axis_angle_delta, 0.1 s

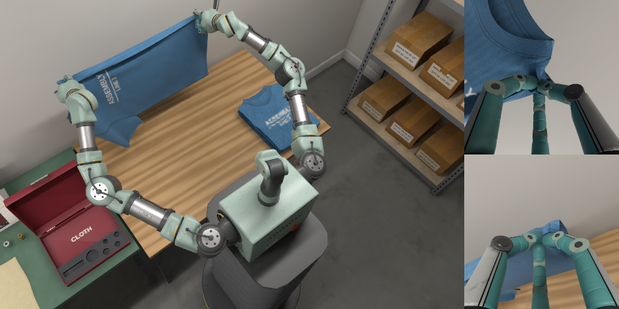R 805 -285 1341, 88 1 -47, -40 -51 -76, 2, tips 0 -8 145, 4 7 144, -11 2 140. L 798 307 1343, 88 0 -47, 0 100 0, 4, tips 0 0 144, 11 -9 142, -11 -11 145. Base. Camera -277 410 2445, 38 -32 -87, -61 -79 2

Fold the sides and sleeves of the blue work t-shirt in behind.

right position: 3.4 -0.5 -0.5; rotation: 0.05 -1.00 0.01 3.7; gripper: 2.2; thumb: 0.0 2.5 -1.8; index: -2.6 -2.0 -2.7; middle: 2.2 -0.9 -1.4
left position: 3.4 -0.4 -0.6; rotation: 0.11 -0.99 0.13 3.9; gripper: 2.2; thumb: 0.0 -2.2 -1.7; index: -2.2 1.5 -1.8; middle: 2.9 2.1 -2.5
base: 0.0 0.0 0.0
